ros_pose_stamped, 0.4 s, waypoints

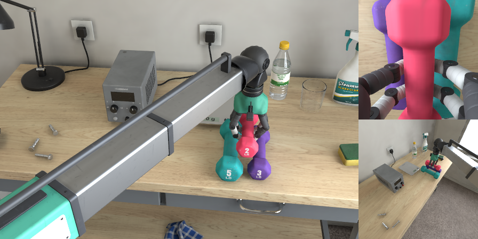R 854 -502 94, 0 0 -100, 0 100 0, 19, tips 19 -16 145, 18 19 145, -18 18 145, -18 -16 145. Camera -123 -462 895, 78 13 -61, 14 -99 -3
pose: {position: {x: 0.8539, y: -0.5020, z: 0.0937}, orientation: {x: -0.001, y: 1.000, z: 0.000, w: 0.001}}
gripper: {position: 0.0190}
thumb: {thumb_x: 0.0187, thumb_y: -0.0162, thumb_z: 0.1450}
index: {index_x: 0.0184, index_y: 0.0188, index_z: 0.1454}
middle: {middle_x: -0.0184, middle_y: 0.0183, middle_z: 0.1453}
ring: {ring_x: -0.0184, ring_y: -0.0163, ring_z: 0.1450}

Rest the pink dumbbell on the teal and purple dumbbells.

pose: {position: {x: 0.8533, y: -0.5019, z: 0.0831}, orientation: {x: 0.000, y: 1.000, z: 0.000, w: 0.000}}
gripper: {position: 0.0044}
thumb: {thumb_x: 0.0187, thumb_y: 0.0119, thumb_z: 0.1299}
index: {index_x: 0.0184, index_y: -0.0260, index_z: 0.1155}
middle: {middle_x: -0.0184, middle_y: -0.0254, middle_z: 0.1174}
ring: {ring_x: -0.0184, ring_y: 0.0239, ring_z: 0.1209}
